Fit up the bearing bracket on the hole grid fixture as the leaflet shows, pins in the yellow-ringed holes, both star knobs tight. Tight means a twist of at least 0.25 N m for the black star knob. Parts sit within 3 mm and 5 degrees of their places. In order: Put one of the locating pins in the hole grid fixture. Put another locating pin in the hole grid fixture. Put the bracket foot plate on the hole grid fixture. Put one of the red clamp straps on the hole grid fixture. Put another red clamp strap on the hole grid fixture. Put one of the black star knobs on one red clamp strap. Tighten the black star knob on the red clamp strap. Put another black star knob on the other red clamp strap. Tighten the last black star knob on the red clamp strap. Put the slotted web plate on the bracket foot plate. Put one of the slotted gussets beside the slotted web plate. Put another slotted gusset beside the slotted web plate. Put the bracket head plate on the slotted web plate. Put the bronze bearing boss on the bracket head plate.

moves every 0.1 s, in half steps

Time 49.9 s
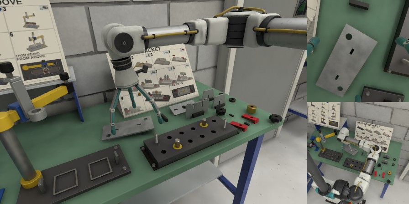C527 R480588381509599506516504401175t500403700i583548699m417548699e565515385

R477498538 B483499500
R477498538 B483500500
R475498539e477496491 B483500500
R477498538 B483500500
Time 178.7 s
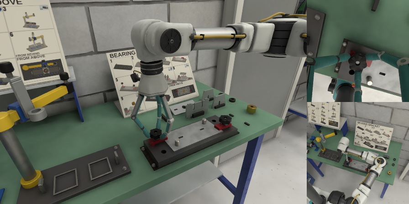C527 R498587357500600500597500525037t500475699i521512700m479512700e588521372

Rt500509497i487493496m512493496
Rt500520492i475485489m525486489
Rt500528490i466480484m534481485
Rt500526491i468480485m532482486
R501498497500512500500t500520494i474484490m526486490
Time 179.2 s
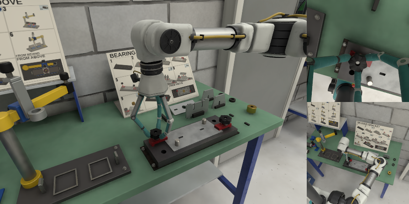C527 R498587357500600500597500525033t500476698i520512699m481511698e588521372

R501498497500552500500
R501498497500594500500i474484489e503500501
R499498498501626502500m524485490
R499498498501642502500
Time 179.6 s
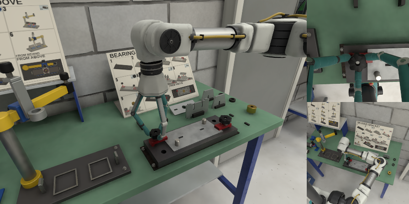C527 R498587357500600500598500480033t500476698i520511699m481512698e588521372

R499498498501648502500
R501498497500650500500e502504499
R501498497500650500500t500521493i472484488m526484489
R501498497500650500500t500524492i469482486m530481487
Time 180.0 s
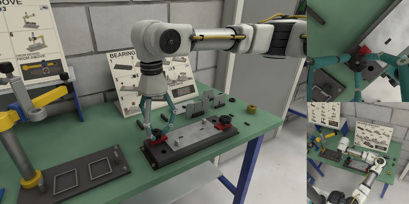C527 R498587357500600500555500417033t500476698i520511698m481511698e588522371

R501498497501650502500t500528490i465480483m534479484
R501498497501650502500t500530489i463479482m536478482e503504501
R501496497500650500500
R501496497500650500500
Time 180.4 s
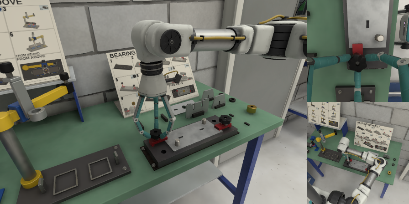C527 R498587357500600500481500402033t500477698i519512698m480511698e588522371

R501496497500652500500i464478482
R501496497500652500500
R501496497500652500500e500504500
R501496497500650500500
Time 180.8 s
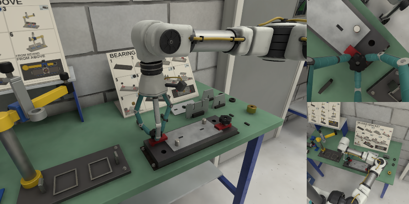C527 R498587357500600500417500445033t500477698i519512698m481511698e588524371

R502496496500650500500
R502496496500650500500
R502496496500650500500e500504500
R502496496500650500500
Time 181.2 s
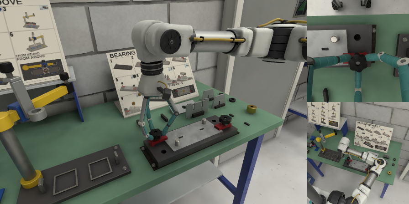C527 R498587357500600500402500520033t500477697i520512698m481512698e588524371

R501496494500650500500t500528490i463476482
R501496494500650500500
R501496494500652500500
R501496494500652500500e497506499
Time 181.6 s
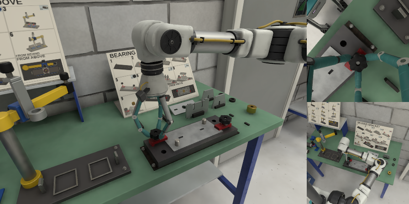C527 R498587357500600500445500583033t500477698i520511698m481512698e588526371

R501496494500650500500
R500496496500650500500
R500498496500650500500
R500498496500650500500i461478481e496508498
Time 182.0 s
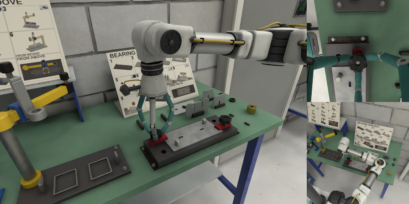C527 R498587357500600500510500599033t500477698i520511698m482512698e588527371

R500498496500650500500
R500496496500638500500
R500496496500600500500i463478482m534477484
Rt500520494i472484488m524482489
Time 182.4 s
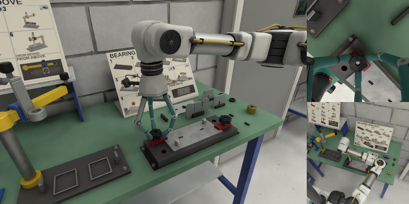C527 R498587357500600500576500565033t500477698i520511698m481511698e588528371

Rt500519495i473484489m523483490
hold
Rt500522493i470482487m527482488
Rt500526491i466480484m531480485
Rt500517495i477487491m521486492
Rt500504499i494497498m505497498
Rt500499500i501500500m499500500
Rt500498500i501500500m498500500
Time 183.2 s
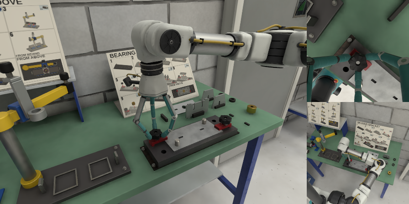C527 R498587357500600500580500560037t500475698i522512699m480512699e588528371

Rt500498500i501500500m498500500
Rt500498500i501501500m498501500
Rt500495500i504503500m494503500
Rt500496501i505503501
Rt500497501m496502500
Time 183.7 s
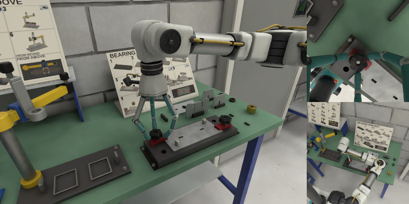C527 R498587357500600500580500560048t500470698i526515699m474515699e588528371

Rm498501501
R499500498500486500500t500499501m499501501
R499500498500448500500
R499500498500404500500
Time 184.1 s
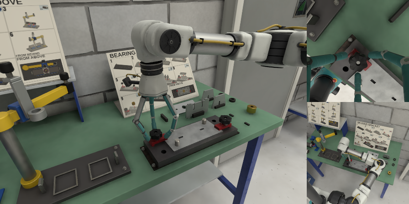C527 R498587357500600500576500565052t500468700i528516700m472516700e588528371

R501498497500372500500e504488502
R501496497500356500500
R501496497500350500500
R498498497500348500500
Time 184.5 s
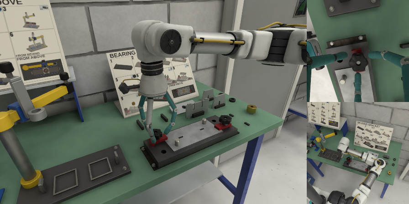C527 R498587357500600500517500599052t500468700i528516700m472516700e588527371

R499498498500346500500
R499498498500346500500e501490502
R499498498500346500500
R499498498502346499500
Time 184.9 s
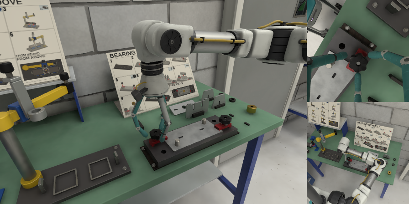C527 R498587357500600500441500581052t500468700i528516700m472516700e588525371

R499498498502346499500
R498498497502346499500
R500498496499348498500e503492501
R500498496499348498500
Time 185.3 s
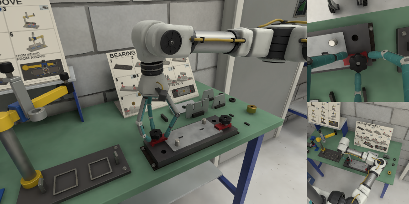C527 R498587357500600501403500523052t500468700i528516700m472516700e588525371

R501496497499348498500
R501498497500346500500
R499498498500346500500e501492502
R499498498500346500500
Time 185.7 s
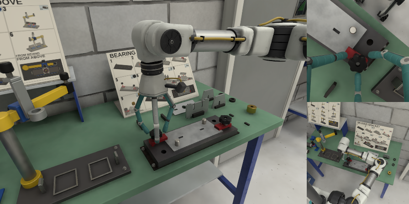C527 R498587357500600500421500438052t500468700i528516700m472516700e588523371

R499498498502346499500
R499498498502346499500
R499498498502346499500
R500498496500346500500e503492501
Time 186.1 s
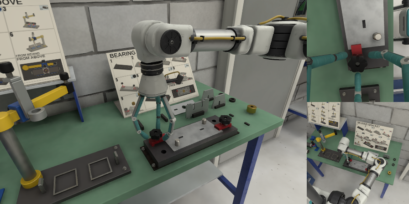C527 R498587357500600501490501401052t500468700i528516700m472516700e588523371

R500498496500346500500
R499498498500356500500
R499498498500386500500
R497500499500422500500
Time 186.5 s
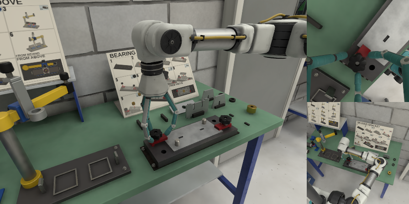C527 R498587357500600500561500421052t500468700i528516700m472516700e589521372

R497500499500456500500
hold
hold
hold
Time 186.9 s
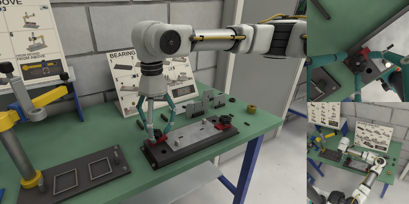C527 R498587357500600500575500433052t500468700i528516700m472516700e588522371

hold
hold
Rt500505500i496498500m504498500
Rt500511500i491495500m508495500
Rt500503499i497499499m502498499
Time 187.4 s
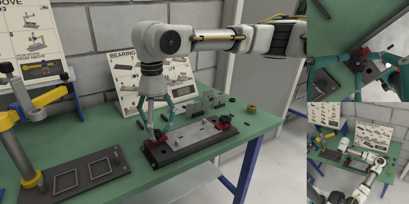C527 R498587357499600500575500434039t500475700i522513700m477513700e588522371

Rt500511497i485492496m514492496
Rt500523492i472484489m528484489
Rt500533487i460477481m541476481
R500496496500514500500i460478481
R500496496500552500500m541477481
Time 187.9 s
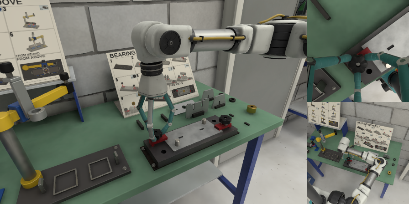C527 R498588358500600500574500433033t500478698i520511699m479512699e588522371

R500496496500596500500t500530489
R500496496500628500500i459480481e500502500
R500496496500644500500
R500496496500650500500
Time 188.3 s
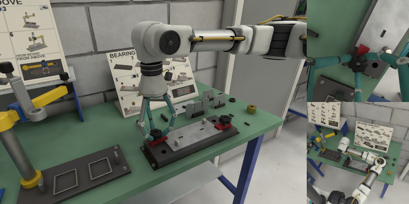C527 R498588358500600500528500404033t500478698i521510699m480513699e588522371

R500496496500652500500i458482481
R500496496500652500500e500504500
R500496496500652500500
R497496495500652500500
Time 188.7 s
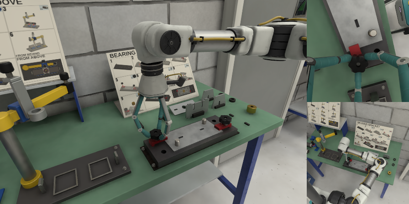C527 R498588358500600500451500413033t500478698i521510699m479512699e589523371

R497496495500654500500
R497496495500654500500i457483481m539475481
R498496497502654499500e499506498
R496496498502652499500
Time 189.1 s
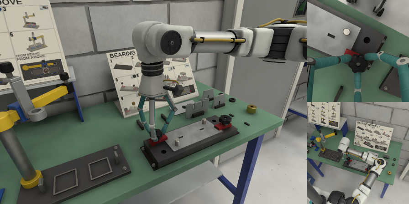C527 R498588357500600500403500474033t500478698i520511699m479512699e588525371

R496496498500652500500
R497496499500652500500e500504500
R497496499500654500500
R497496499500654500500i458483481m541477481
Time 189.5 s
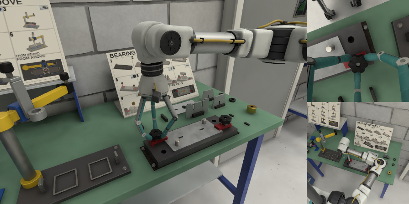C527 R498588357500600500409500542033t500478698i520511699m479511699e588525371

R497496499500654500500
R498496501500654500500
R498496501500654500500e500504500
R500496500502654499500
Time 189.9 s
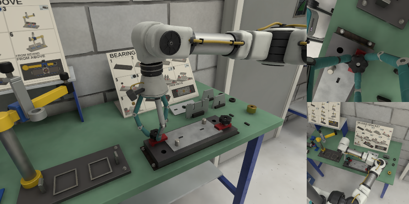C527 R498588357500600500467500594033t500479698i520511699m479512699e588527371

R500496500502646499500
R500496500500624500500t500529490i456486481
R498496501500598500500i453490480m536470480
R499496503501568502500t500527490i451494480m533465480
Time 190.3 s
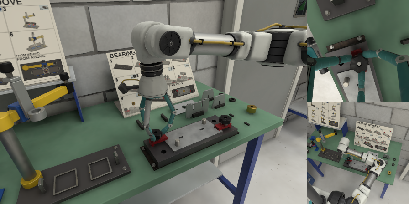C527 R498588357500600499542500591033t500480698i524504698m485519698e588528371

R499498498500492500500i450496480m531462480
Ri450497480m530461480
hold
Ri450496479m530462480
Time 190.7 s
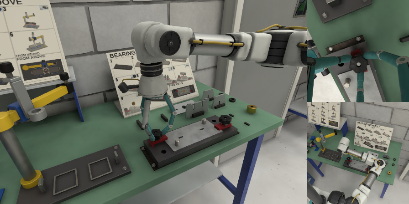C527 R498588357500600499540501591033t500479698i522508699m483517699e588528371

hold
R502498496500502500500
R502498496500512500500t501527491i451495480m532461480
R502498496500524500500
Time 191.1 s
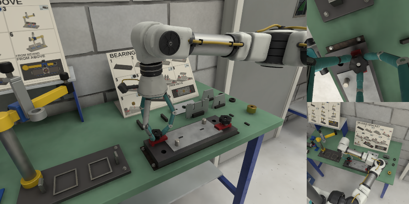C527 R498588357500600499539500592033t500479698i521509698m482516699e588528371

R502498496500536500500t501527491i451496480m531460480
R502498496500540500500
R502500496500532500500
Rt501528490m530459479
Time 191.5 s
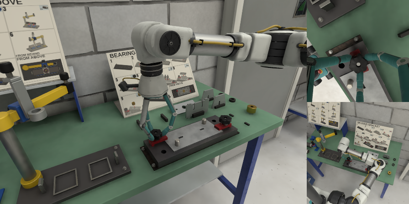C527 R498588357500600500553501585033t500479698i520511699m482516699e588529371

R502500496499512498500
Rt501528490i452496480m529458479
hold
Rt501528490i451496480m529457479
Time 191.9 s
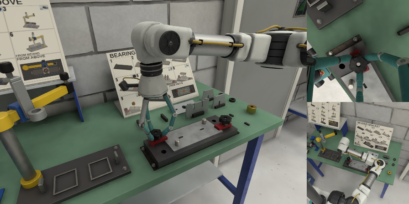C527 R498588357500600499556501583033t500479698i520511699m482516699e588529371

Rt501522493i460493485m527466484
Rt500509498i485497496m511488496
R501498494t500499500i501500500m500501500
Ri500501500m499501500
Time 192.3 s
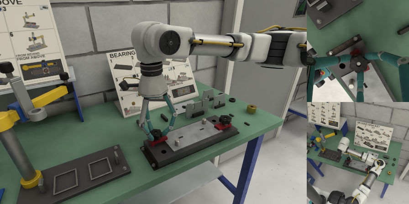C527 R498588357500600499557501582036t500477698i523511699m482517699e588529371

Rt500499500i500502500m497500500
Rt500498500i499502500m497500500
Rt500495500i502504500m495501500
Rt500491501i506506500m492502501
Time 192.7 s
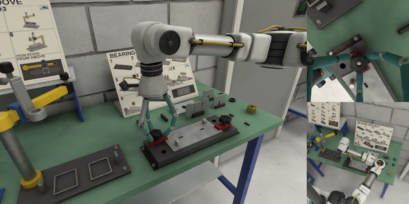C527 R498588357500600499558501582044t500473698i525514699m477518699e588529371

Rt500492501i506505500m493500500
Ri504502500
Rt500498500i501500500m498499500
hold
R499496498
R499478498
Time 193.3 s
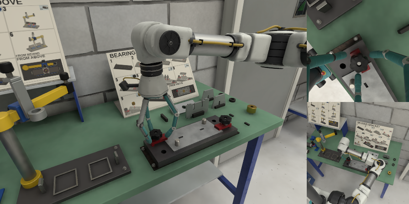C527 R498588357500600499558501582056t500466699i530517699m471517699e588529371

R503456501502496499500
R518438517503482501500e520454509
R539432539503468501500e545432514
R564444566500454500500e576436518
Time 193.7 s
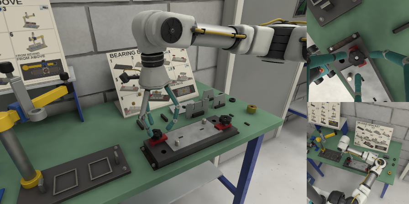C527 R500581359500600500552500585056t500466699i530517699m471517699e590523372

R584462586500444500500e593458516
R595480600500438500500e601482513
R601488606500436500500e602494508
R602492608500436500500e598498504
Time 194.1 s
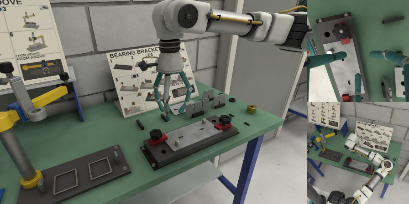C527 R513576373500600500524500597056t500466699i530517699m471517699e604518374

R602492608500436500500
R601494606502436499500
R601494606502436499500
R598496601502438499500
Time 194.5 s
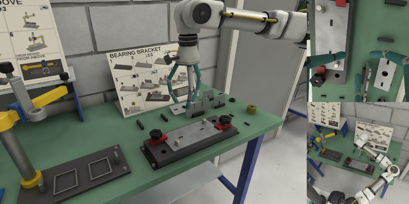C527 R529576390500600500491500600056t500466699i530517699m471517699e618518374

R592500595502442499500
R578510581501450497500
R562520563501460497500
R539520539
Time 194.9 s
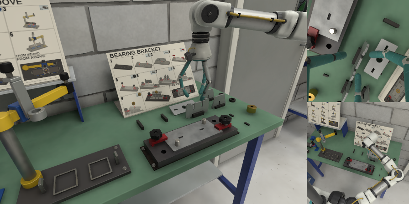C527 R542577403500600500464500593056t500466699i530517699m471517699e627519372

R523512521502486499500
R509504506
hold
hold
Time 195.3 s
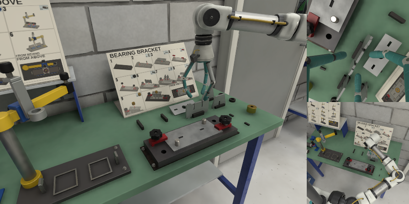C527 R545579406501600500458500591056t500466699i530517699m471517699e629520372

hold
R496508500t500501500i498499500m502499500
R492518503t500507500i494496500m506496500e496504500
R492526503500498500500t500511500i490494500m510494500
R492530503t500503499i495497499m505497499
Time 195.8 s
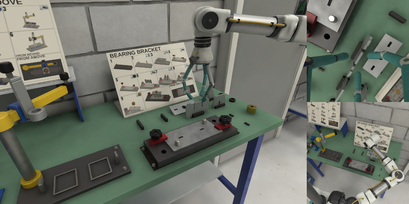C527 R544581407501600500458500591042t500473699i524514699m477514699e628520372

R496532500t500514496i481490494m518489494
R499534498t500503501i498499501m502499501
R499532498t500508499i490495498m510494498
R499528498t500496502i507504503m493504503
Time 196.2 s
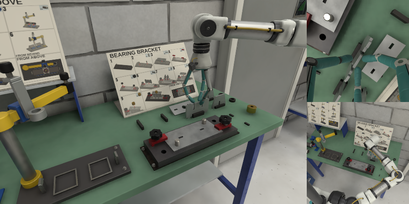C527 R543586407501600500457500590022t500481698i514509698m486508698e628523372

R499518498
hold
hold
hold
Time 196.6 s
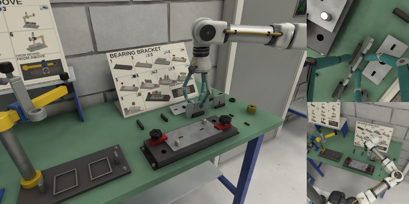C527 R543589407501600500457500590031t500478699i519511699m481511699e628524372

hold
hold
hold
hold
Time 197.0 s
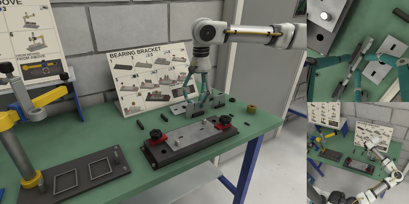C527 R543589407501600500457500590032t500478699i519511699m481511699e628524372

hold
hold
hold
hold
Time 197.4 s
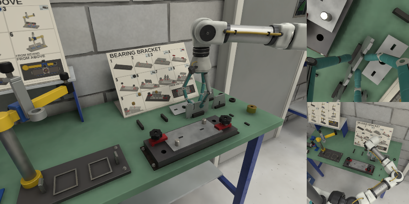C527 R543589407501600500457500590032t500478699i519511699m481511699e628524372

hold
Rt500510501i490494500m510494500
Rt500511500i487492498m514492498
Rt500513499i486492497m514492497
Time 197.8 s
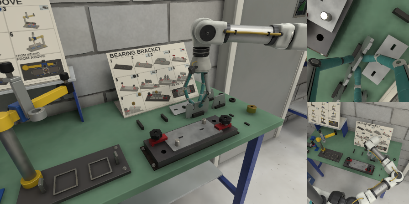C527 R543589407501600500457500590013t500487700i511506699m489506699e628524372

Rt500512498i489494497m511493497
Rt500515497i489493497m512492496
Rt500517495i487490495m514489494
Rt500520493i486487494m515486492
